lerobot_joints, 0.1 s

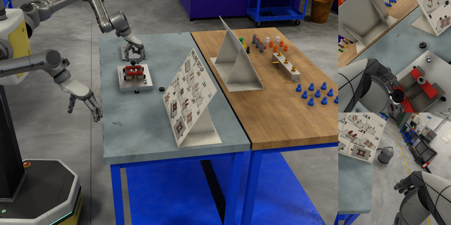R joints 20 105 -11 116 -101 67 -126, 502 -448 213, 0 0 -100, 94 -34 0, 104, tips 9 -10 133, 25 112 135, 6 113 135, -11 113 131. L joints 83 71 -90 123 63 -66 84, 615 248 103, -20 -3 -98, -97 -11 21, 37, tips 14 -24 134, 26 -76 135, 6 -77 135, -11 -43 71. Torso joints 701. Base. Camera 843 -1717 1035, -1 84 -54, 100 2 0
{"right_j1.pos": 19.9, "right_j2.pos": 105.5, "right_j3.pos": -11.1, "right_j4.pos": 116.2, "right_j5.pos": -101.3, "right_j6.pos": 66.6, "right_j7.pos": -125.8, "right_grip.pos": 100, "right_thumb_x.pos": 8.8, "right_thumb_y.pos": -9.9, "right_thumb_z.pos": 133.1, "right_index_x.pos": 24.9, "right_index_y.pos": 112.3, "right_index_z.pos": 134.9, "right_middle_x.pos": 6.5, "right_middle_y.pos": 112.7, "right_middle_z.pos": 135.3, "right_ring_x.pos": -11.4, "right_ring_y.pos": 113.1, "right_ring_z.pos": 131.3, "left_j1.pos": 83.3, "left_j2.pos": 71.5, "left_j3.pos": -90.4, "left_j4.pos": 122.7, "left_j5.pos": 63.4, "left_j6.pos": -65.8, "left_j7.pos": 83.9, "left_grip.pos": 35, "left_thumb_x.pos": 14.2, "left_thumb_y.pos": -23.9, "left_thumb_z.pos": 133.9, "left_index_x.pos": 25.9, "left_index_y.pos": -76.5, "left_index_z.pos": 134.8, "left_middle_x.pos": 6.4, "left_middle_y.pos": -77.1, "left_middle_z.pos": 134.9, "left_ring_x.pos": -10.7, "left_ring_y.pos": -43.4, "left_ring_z.pos": 71.2, "t1.pos": 700.5, "forward.pos": 0.0, "left.pos": 0.0, "turn_left.pos": 0.0}

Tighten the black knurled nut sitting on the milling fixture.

{"right_j1.pos": 19.7, "right_j2.pos": 105.4, "right_j3.pos": -11.1, "right_j4.pos": 116.3, "right_j5.pos": -101.5, "right_j6.pos": 66.5, "right_j7.pos": -125.7, "right_grip.pos": 100, "right_thumb_x.pos": 8.8, "right_thumb_y.pos": -9.9, "right_thumb_z.pos": 133.1, "right_index_x.pos": 24.9, "right_index_y.pos": 112.2, "right_index_z.pos": 134.9, "right_middle_x.pos": 6.5, "right_middle_y.pos": 112.7, "right_middle_z.pos": 135.4, "right_ring_x.pos": -11.4, "right_ring_y.pos": 113.0, "right_ring_z.pos": 131.4, "left_j1.pos": 84.4, "left_j2.pos": 67.0, "left_j3.pos": -90.2, "left_j4.pos": 122.2, "left_j5.pos": 64.9, "left_j6.pos": -81.0, "left_j7.pos": 114.1, "left_grip.pos": 36, "left_thumb_x.pos": 14.2, "left_thumb_y.pos": -23.4, "left_thumb_z.pos": 134.1, "left_index_x.pos": 25.9, "left_index_y.pos": -75.9, "left_index_z.pos": 134.7, "left_middle_x.pos": 6.4, "left_middle_y.pos": -76.5, "left_middle_z.pos": 134.9, "left_ring_x.pos": -10.7, "left_ring_y.pos": -43.6, "left_ring_z.pos": 71.1, "t1.pos": 701.9, "forward.pos": -0.1, "left.pos": 0.0, "turn_left.pos": 0.0}
